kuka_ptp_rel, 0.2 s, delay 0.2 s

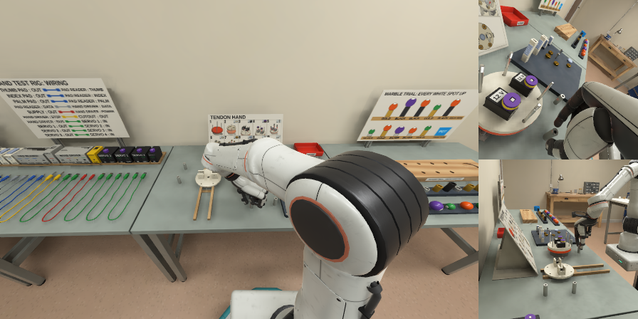R joints -31 8 114 -61 97 101, 475 107 34, -1 1 -100, 3 -100 -1, 13, tips 21 42 177, 22 91 178, 9 62 106, -14 57 94, -30 55 85. Torso joints 358. Base. Camera 27 158 620, 78 1 -62, 1 -100 0

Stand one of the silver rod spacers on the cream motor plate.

GRIP(8.3)
SET_thumb({thumb_x -0.3, thumb_y 3.7, thumb_z -0.3})
SET_index({index_x 0.7, index_y -4.7, index_z 0.1})
